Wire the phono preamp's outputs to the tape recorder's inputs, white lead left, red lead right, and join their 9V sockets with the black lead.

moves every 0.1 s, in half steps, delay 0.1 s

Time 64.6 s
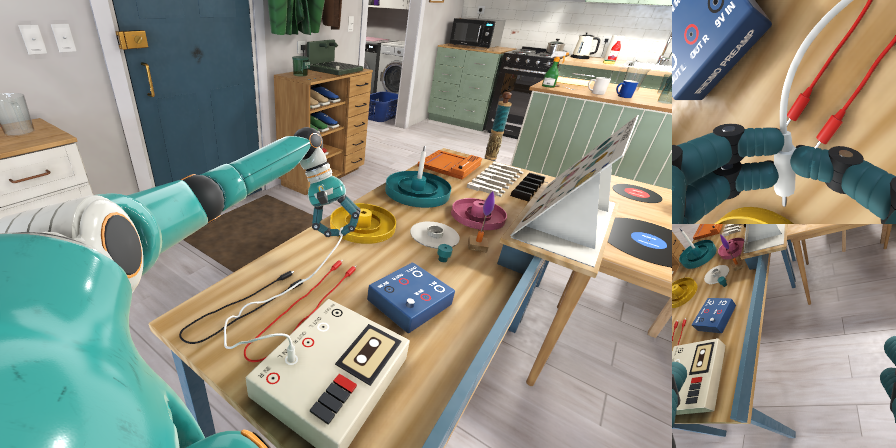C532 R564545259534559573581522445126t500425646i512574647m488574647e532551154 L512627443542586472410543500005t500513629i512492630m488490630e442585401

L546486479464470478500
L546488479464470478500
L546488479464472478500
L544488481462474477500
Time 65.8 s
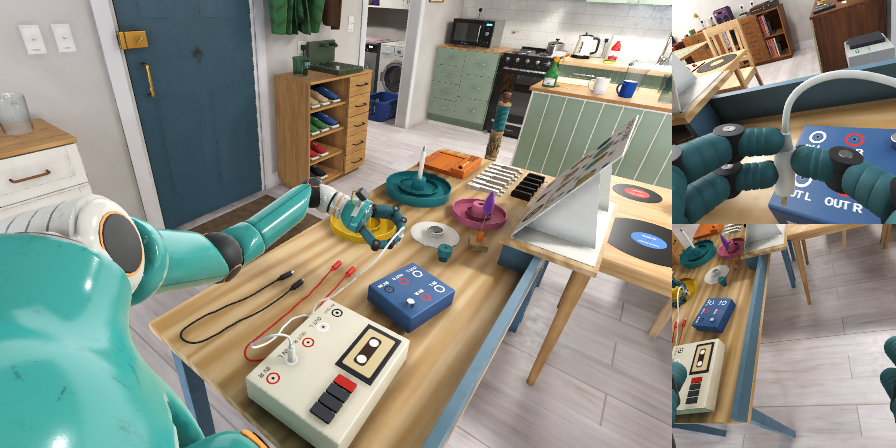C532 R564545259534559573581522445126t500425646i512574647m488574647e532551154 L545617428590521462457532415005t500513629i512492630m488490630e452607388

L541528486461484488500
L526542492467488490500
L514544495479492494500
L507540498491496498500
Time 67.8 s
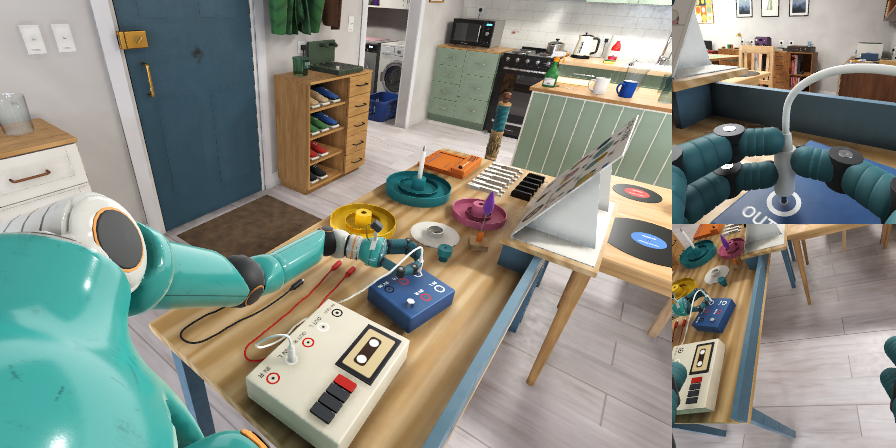C532 R564545258534559573581522445126t500425646i512574647m488574647e532551154 L556632425596502471471502404005t500513629i512492630m488490631e462612380

L500508500
L499512502
L497516500
L500518500
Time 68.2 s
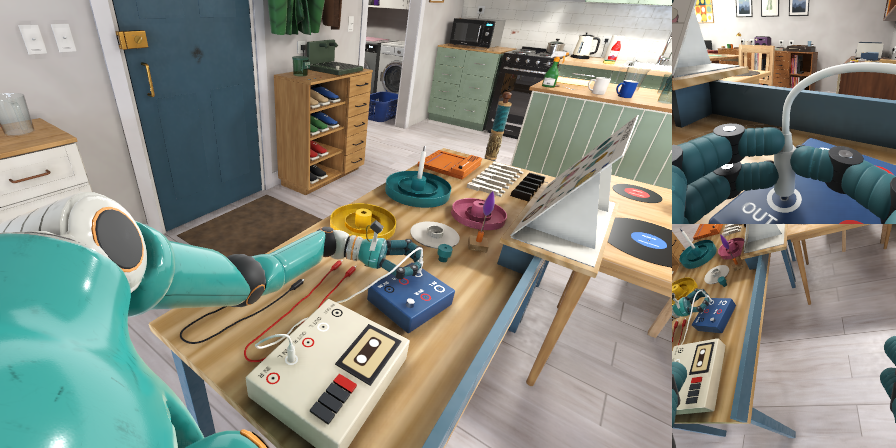C532 R564545258534559573581522445126t500425646i512574647m488574647e532551154 L556633425596502471471502404005t500513629i512492630m488490631e463612380

L500522500
L497524500500500503500
hold
hold
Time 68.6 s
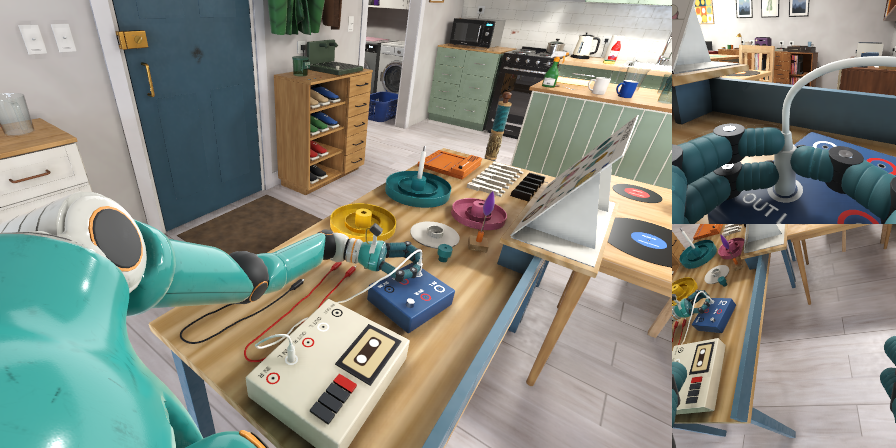C532 R564545258534559573581522445126t500425646i512574647m488574647e532551154 L556635425596501471471503404005t500513629i512492630m488490631e464611381

L500510500
L500504500
L500502500
L500500500
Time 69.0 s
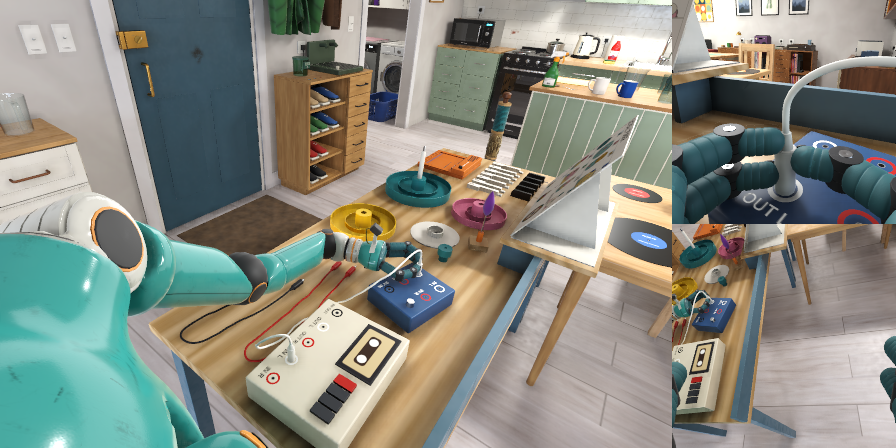C532 R564545258534559573581522445126t500425646i512574647m488574647e532551154 L556635425596502471471503404005t500513629i512492630m488490631e463612381

hold
L500504500
hold
hold
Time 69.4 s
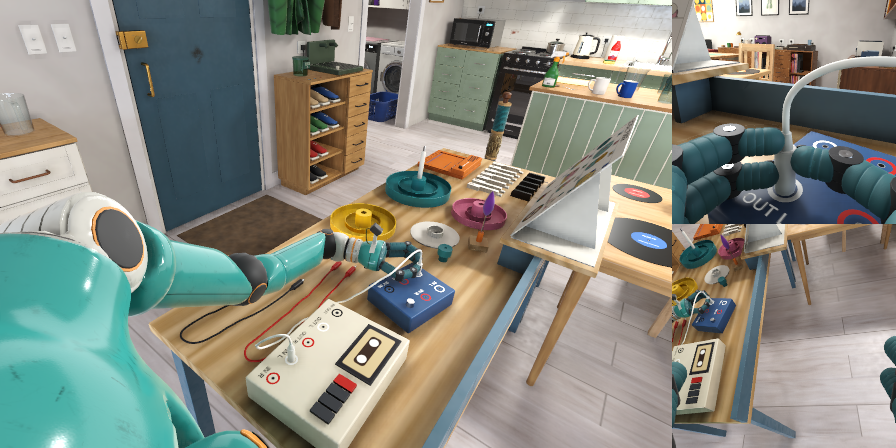C532 R564545258534559573581522445126t500425646i512574647m488574647e532551154 L556635425596502471471503404005t500513629i512492630m488490631e463612380

hold
Lt500486491i500510494m500513493
Lt500495496i500502497m500504497
Lt500505501i500492500m500494500
Lt500508500i500488500m500490500
Lt500509500i500488501m500490500
Lt500505500i500494501m500494500
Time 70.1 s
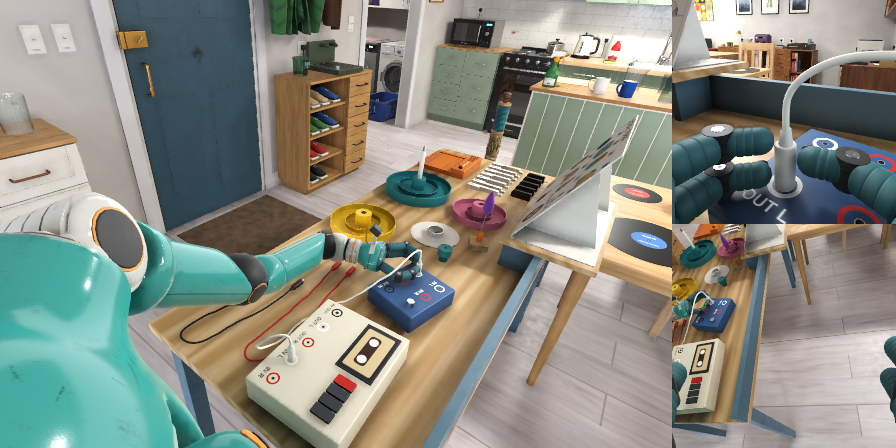C532 R564545259534559573581522445126t500425646i512574647m488574647e532551154 L556635425596503471471502404021t500520629i512482630m488482630e463612380

Lm500498500
hold
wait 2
L475496506
L449492514
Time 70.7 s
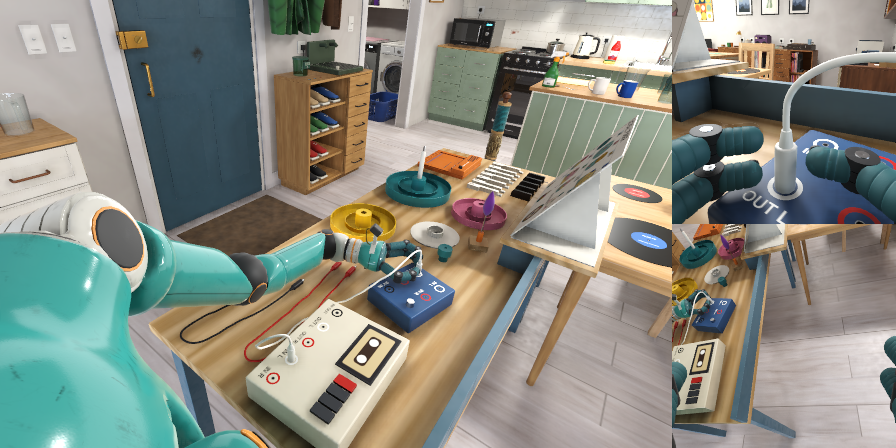C532 R564545259534559573581522445126t500425646i512574647m488574647e532551154 L556635425596502471471502404025t500522629i512480631m488480630e463612380

L430484520
L426476522504504501500
L444476518514510505500
L467476510523514510500
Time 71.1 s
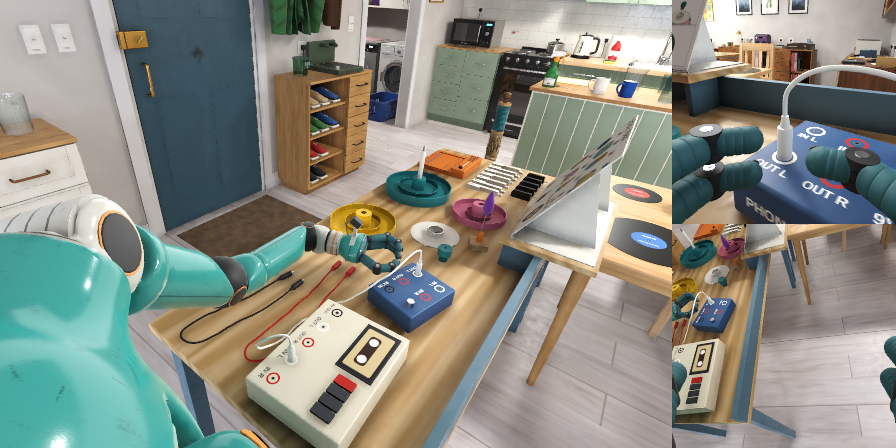C532 R564545259534559573581522445126t500425646i512574647m488574647e532551154 L541631429595504470469505405025t500522629i512480631m488480630e451613383

L477476508532520514500
L478470509538524516500
L480464507540526517500
L482464504540526517500
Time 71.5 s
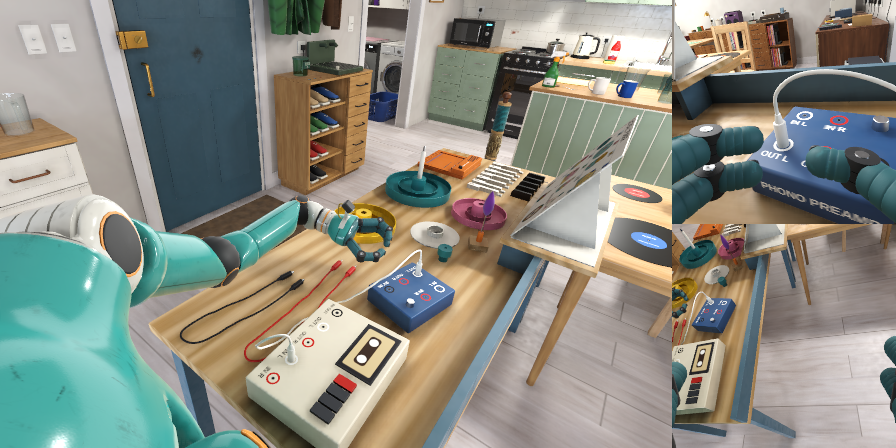C532 R564545259534559573581522445126t500425646i512574647m488574647e532551154 L536626431589520460456521413025t500522629i512480631m488480630e449607388

L482466501540528517500
L480468497540528517500
L476472492538528516500
L472478487537530518500
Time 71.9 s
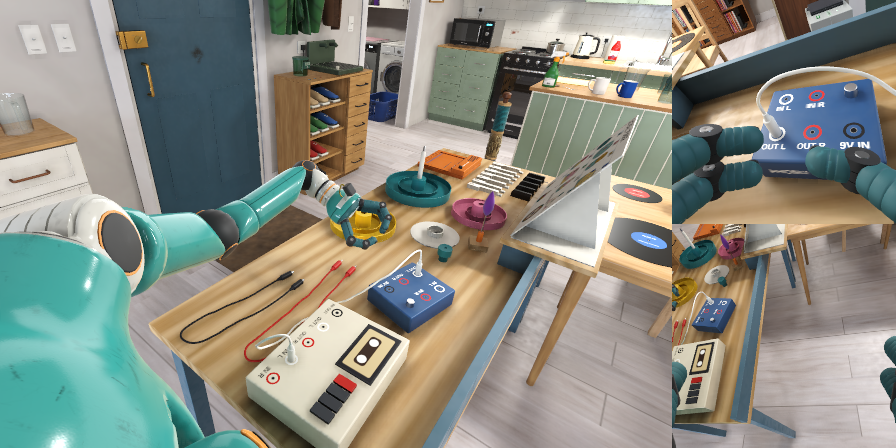C532 R564545259534559573581522445126t500425646i512574647m488574647e532551154 L531619431576544453436539433025t500522629i512480631m488480630e448597395

L471490488538532516500
L470502493538532516500
L473514500536530515500
L476518505536532515500
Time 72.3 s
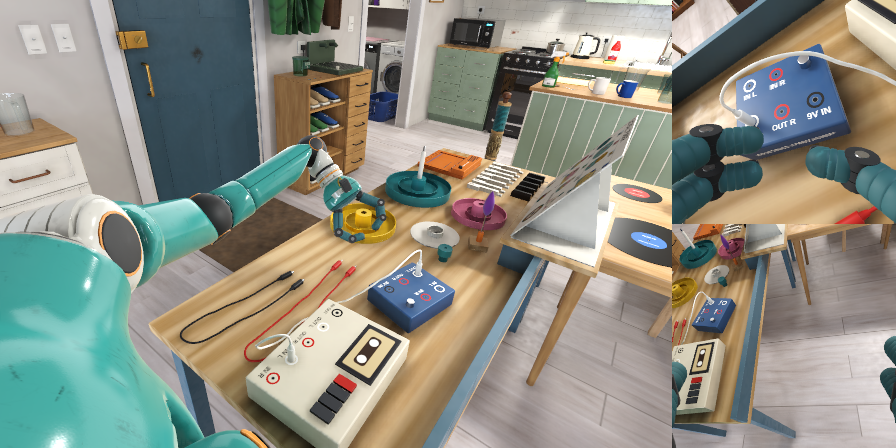C532 R564545259534559573581522445126t500425646i512574647m488574647e532551154 L524617429558567454419545463025t500522629i512480631m488480630e445591398

L481522508536532515500
L483520510536530515500
L485518514538530516500
L487516518538530516500
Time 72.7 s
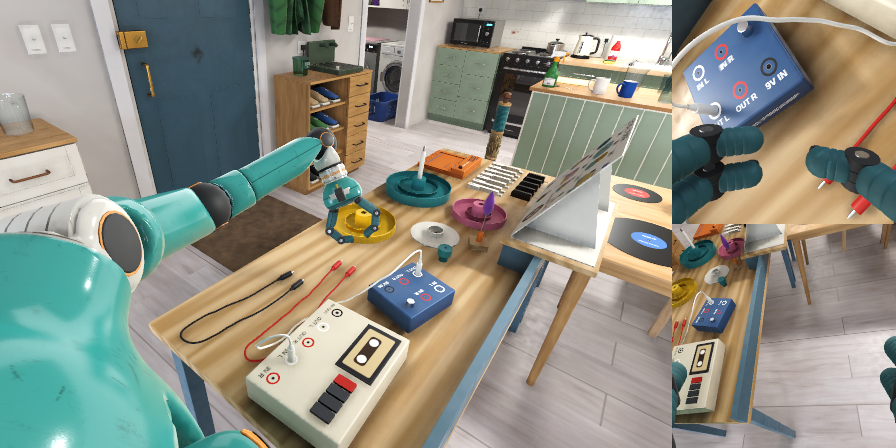C532 R564545259534559573581522445126t500425646i512574647m488574647e532551154 L519622431540584463409542497025t500522629i512480631m488480630e445587400

L489512522538530516500
L492512521537530518500
L494516518537530518500
L497524510538528516500
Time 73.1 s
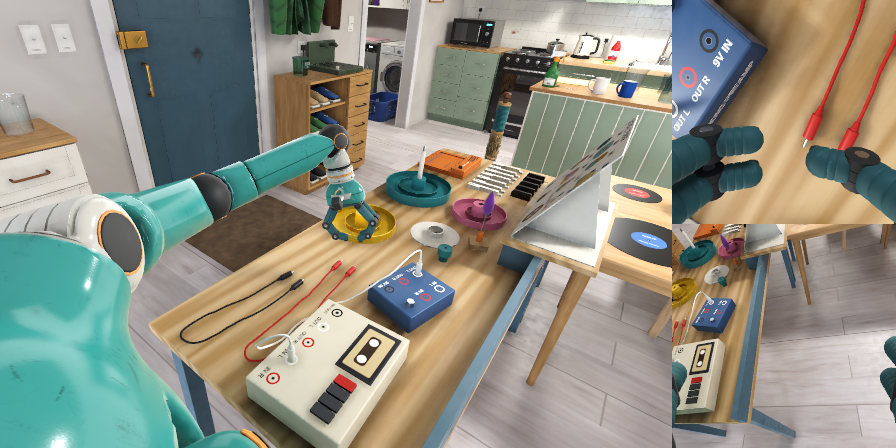C532 R564545259534559573581522445126t500425646i512574647m488574647e532551154 L516626436522596483408526528025t500522629i512480631m488480630e445583401

L498526506536526515500e488494503
L499526502530522513500
L500528500520516510500
L500528500512510507500
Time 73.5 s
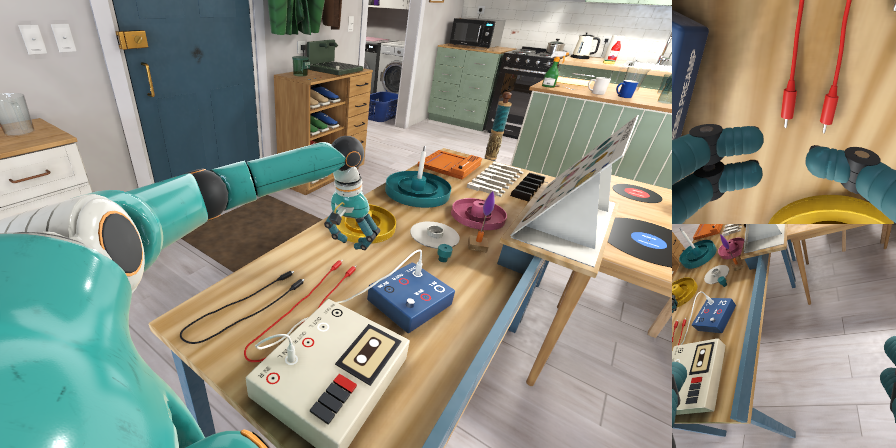C532 R564545259534559573581522445126t500425646i512574647m488574647e532551154 L516631438510599506414505551025t500522629i512480631m488480630e443582402

L500518500506506502500
hold
hold
hold
